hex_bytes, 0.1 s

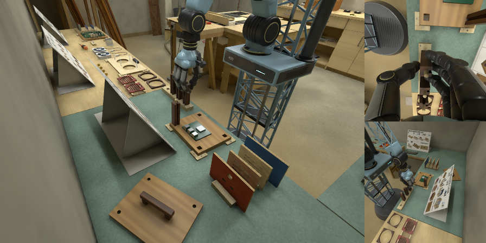R 33 436 827, -3 100 -2, -83 -3 -55, 21, tips 0 -23 176, 30 7 177, 0 22 179, -30 8 178. Base. Camera 554, 2 62 79, 100 -2 0

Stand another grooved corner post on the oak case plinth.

8008017E6800800800F4E8008008008007EF7FD800800800800800800800800800
